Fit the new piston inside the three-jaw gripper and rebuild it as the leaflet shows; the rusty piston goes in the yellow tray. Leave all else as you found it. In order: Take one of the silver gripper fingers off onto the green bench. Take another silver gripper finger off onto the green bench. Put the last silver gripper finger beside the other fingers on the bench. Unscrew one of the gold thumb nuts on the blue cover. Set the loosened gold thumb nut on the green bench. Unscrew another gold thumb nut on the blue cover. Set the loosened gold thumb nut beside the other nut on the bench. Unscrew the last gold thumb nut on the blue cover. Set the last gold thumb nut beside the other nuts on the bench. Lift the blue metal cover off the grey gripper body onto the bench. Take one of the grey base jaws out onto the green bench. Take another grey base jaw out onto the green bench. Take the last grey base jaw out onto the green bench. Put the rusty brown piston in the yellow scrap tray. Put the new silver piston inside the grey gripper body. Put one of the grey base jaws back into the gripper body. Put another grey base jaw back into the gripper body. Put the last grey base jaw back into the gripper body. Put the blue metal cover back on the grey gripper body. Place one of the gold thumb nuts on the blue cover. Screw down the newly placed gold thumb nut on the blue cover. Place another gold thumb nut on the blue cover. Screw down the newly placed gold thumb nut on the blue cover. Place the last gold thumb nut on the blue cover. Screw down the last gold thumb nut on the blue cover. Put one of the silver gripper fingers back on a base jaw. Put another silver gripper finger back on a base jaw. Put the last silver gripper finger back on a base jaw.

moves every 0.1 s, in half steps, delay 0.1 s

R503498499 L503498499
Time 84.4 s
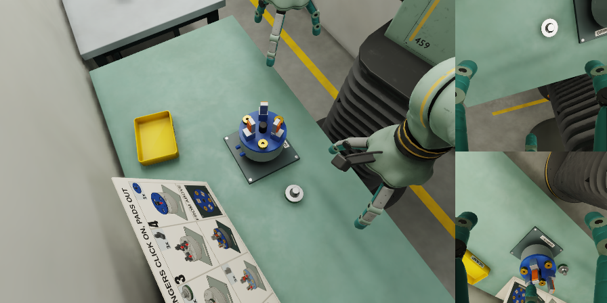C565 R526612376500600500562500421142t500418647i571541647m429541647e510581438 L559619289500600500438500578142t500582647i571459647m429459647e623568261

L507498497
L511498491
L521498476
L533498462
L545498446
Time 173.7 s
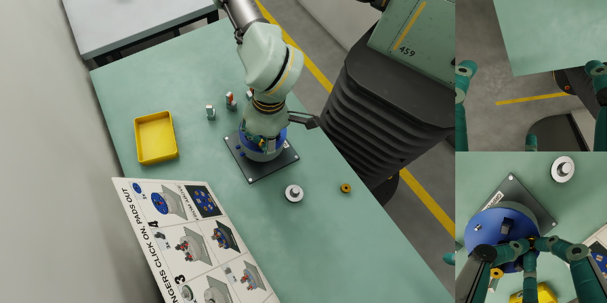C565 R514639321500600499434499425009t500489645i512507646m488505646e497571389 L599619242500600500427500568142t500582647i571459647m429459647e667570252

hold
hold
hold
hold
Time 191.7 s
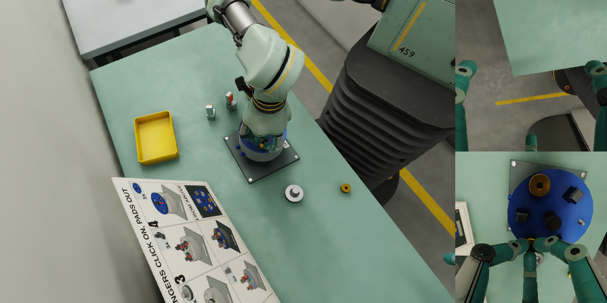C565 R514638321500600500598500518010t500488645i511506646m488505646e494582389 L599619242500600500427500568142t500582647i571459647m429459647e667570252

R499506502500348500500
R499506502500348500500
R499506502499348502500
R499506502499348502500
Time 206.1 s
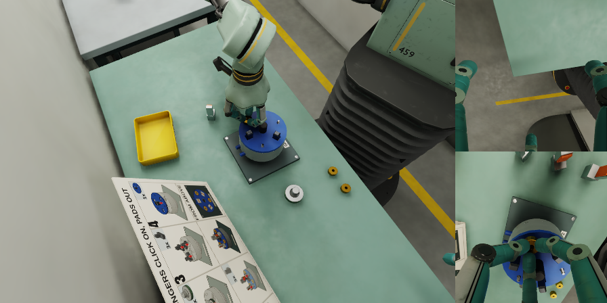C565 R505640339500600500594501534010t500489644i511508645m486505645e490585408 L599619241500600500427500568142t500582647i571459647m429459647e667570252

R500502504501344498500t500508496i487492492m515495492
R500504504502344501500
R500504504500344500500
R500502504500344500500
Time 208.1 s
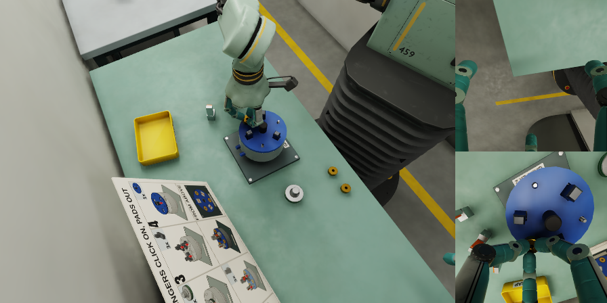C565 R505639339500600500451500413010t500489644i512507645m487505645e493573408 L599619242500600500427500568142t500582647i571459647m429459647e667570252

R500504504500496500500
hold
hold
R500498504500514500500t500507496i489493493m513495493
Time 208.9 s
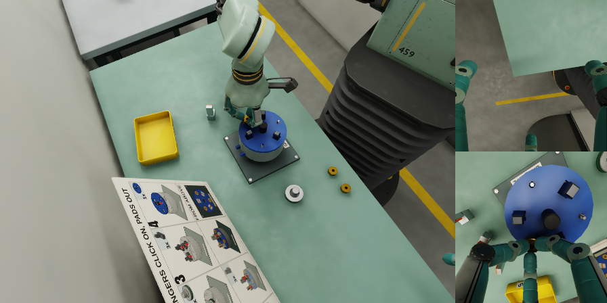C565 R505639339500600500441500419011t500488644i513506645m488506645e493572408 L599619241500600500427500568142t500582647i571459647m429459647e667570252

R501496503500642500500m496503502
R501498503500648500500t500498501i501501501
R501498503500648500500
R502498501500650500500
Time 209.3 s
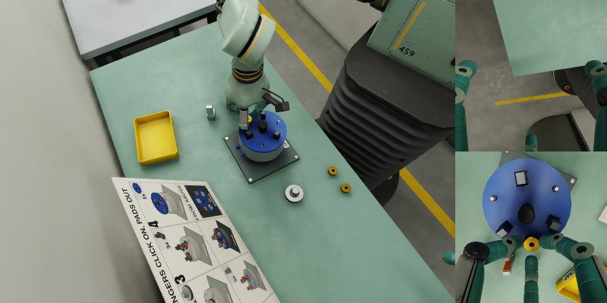C565 R505639339500600500402500478025t500480647i518510647m482510647e493573408 L599619242500600500427500568142t500582647i571459647m429459647e668570252

R501498503500650500500
R502498501500650500500
R501498503500648500500
R502496501500648500500
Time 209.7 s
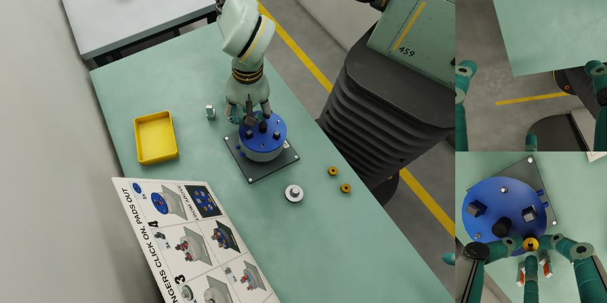C565 R505639339500600500417500555025t500479647i517510647m482510647e492576408 L599619242500600500427500568142t500582647i571459647m429459647e668570252

R501498503500648500500
R502498501500650500500
R501498503500650500500
R501498503500650500500
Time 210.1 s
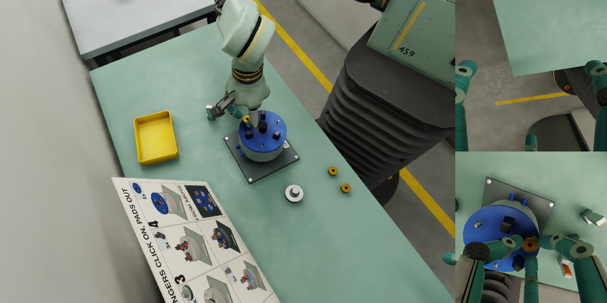C565 R505639339500600500492500600025t500479647i517510647m482510647e491579408 L599619242500600500427500568142t500582647i571459647m429459647e668570252

R501496503500648500500
R501498503500648500500
R502498501500648500500
R502498501500648500500
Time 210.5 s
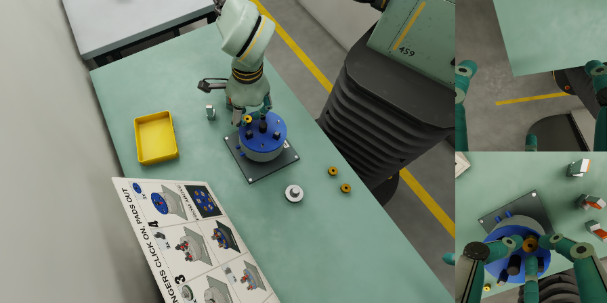C565 R505639339500600500558500582025t500479647i517510647m482510647e491582408 L599619242500600500427500568142t500582647i571459647m429459647e668570252

R502498501500650500500e497518490
R501498503500650500500
R501498503500650500500
R501498503500648500500
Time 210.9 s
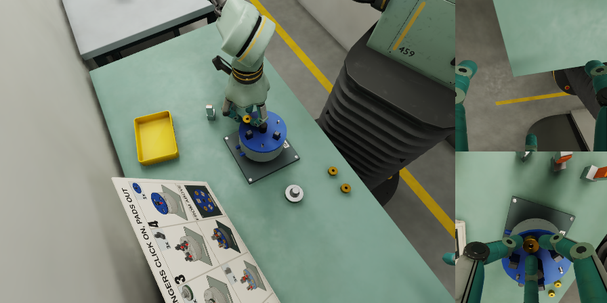C565 R505639339500600500599500515025t500479647i517510647m482510647e490585408 L599619242500600500427500568142t500582647i571459647m429459647e668570252

R501498503500648500500
R502498501500648500500
R502498501500648500500t500505500i496498500m504497500
R502498501500650500500t500506500i495497500m505497500
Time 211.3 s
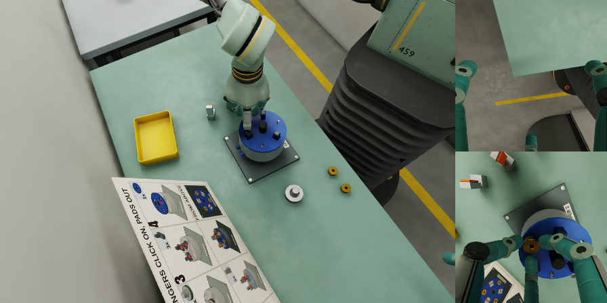C565 R505639339500600500573500432025t500479647i517510647m483510647e489590407 L599619242500600500427500568142t500582647i571459647m429459647e668570252

R501498503500644500500t500506500i495497500m505497500
R501504503500620500500t500502499i497499499m503498499
R501506503500580500500t500505498i493496497m507496497
R502508501500506500500t500509496i489494494m511494494
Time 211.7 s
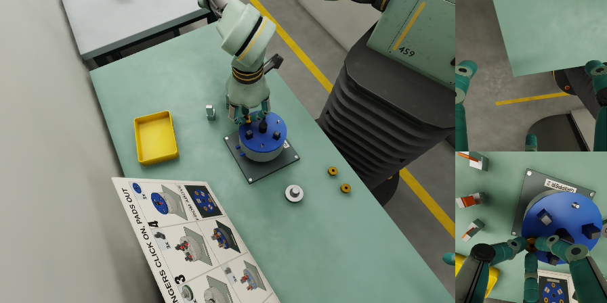C565 R505639339500600500515500401013t500486647i513507647m487507647e489593406 L599619242500600500427500568142t500582647i571459647m429459647e668570252

R501506503500434500500t500510496i487494493m513492493
R500506504500382500500
R500506504502356501500
R500506504502346501500
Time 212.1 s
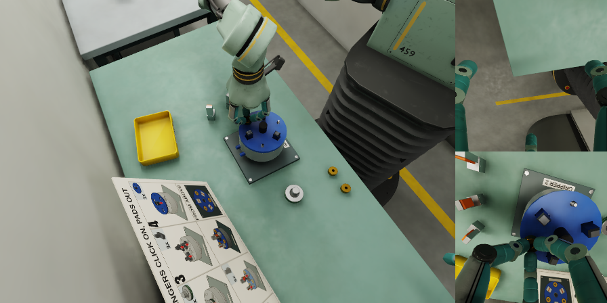C565 R505639339500600499528499404009t500489645i512505646m488506646e489592406 L599619242500600500427500568142t500582647i571459647m429459647e668570252

R500506504502344501500
R500506504503342499500
R500506504503342499500
R499506504503342499500
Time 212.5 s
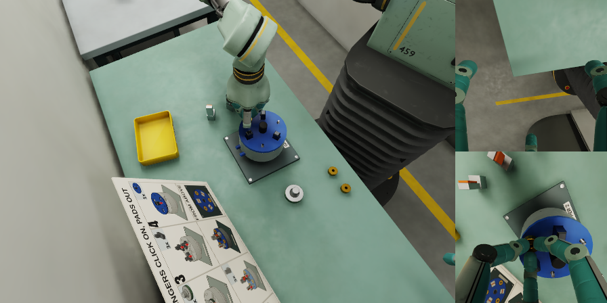C565 R505639339499600499589500454009t500489646i512506646m487506646e489588407 L599619242500600500427500568142t500582647i571459647m429459647e667570252

R500506504500342500500
R500506504500342500500
R500506504500342500500
R500506504502344501500
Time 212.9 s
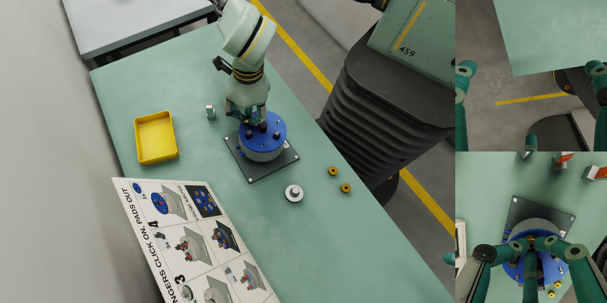C565 R505639339500600499593500535009t500489646i512506646m487506646e490584408 L599619242500600500427500568142t500582647i571459647m429459647e667570252

R501506503502344501500
R501506503502342501500
R500506504502342501500
R500506504502342501500
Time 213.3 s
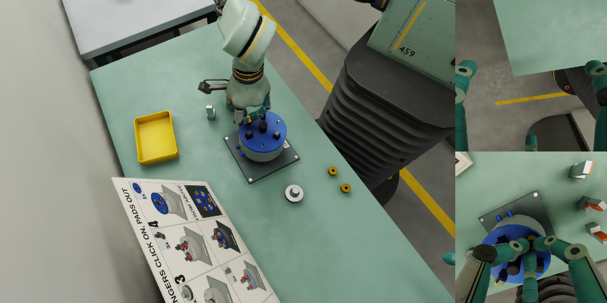C565 R505639339500600499537501593009t500489646i512505646m487506646e491581408 L599619242500600500427500568142t500582647i571459647m429459647e667570252

R500506504500342500500
R500506504500342500500
R500506504500342500500
R500506504502342501500e507480494
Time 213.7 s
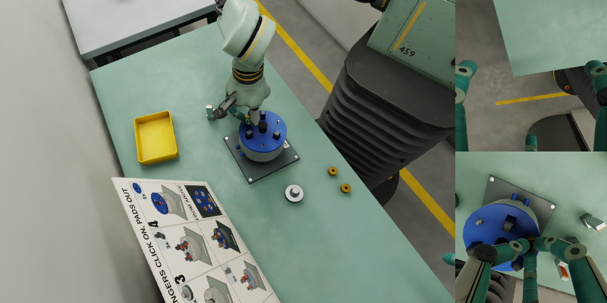C565 R505639339500600499456501590009t500489646i512505646m487506646e492578408 L599619242500600500427500568142t500582647i571459647m429459647e667570252

R500506504502342501500
R500506504502342501500
R500506504500342500500
R500506504500342500500
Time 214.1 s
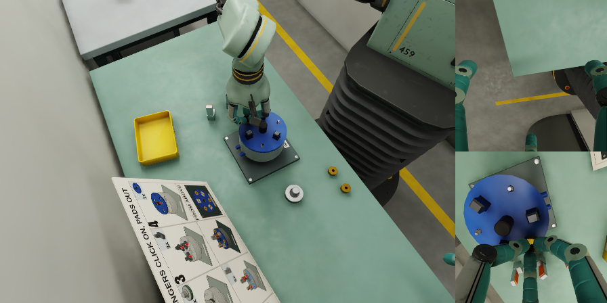C565 R505639339500600500404500528009t500489646i512505646m488506646e493575408 L599619241500600500427500568142t500582647i571459647m429459647e667570252

R500506504500342500500
R500506504502344501500
R500506504502350501500
R500506504500390500500
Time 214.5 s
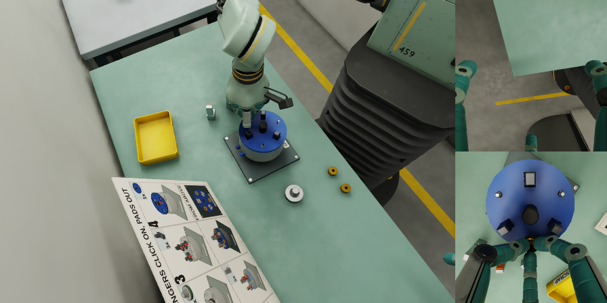C565 R505639339500600500415500447009t500489646i512505646m488506646e493573408 L599619242500600500427500568142t500582647i571459647m429459647e667570252

R500506504500434500500
hold
hold
hold
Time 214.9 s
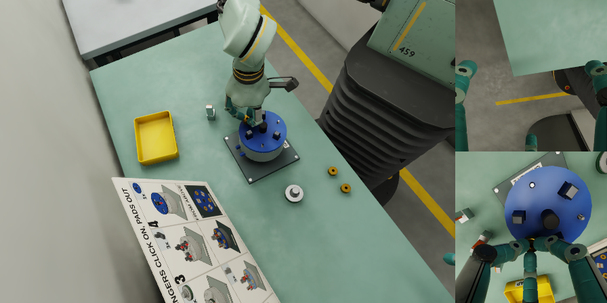C565 R505639339500600500448499415009t500489646i512506646m488506646e494572408 L599619242500600500427500568142t500582647i571459647m429459647e667570252

hold
R500502504501512498500m513494493
R500498504501532498500t500503498i492497496m509496496
R500496504501570498500t500496500i500501499m501501499
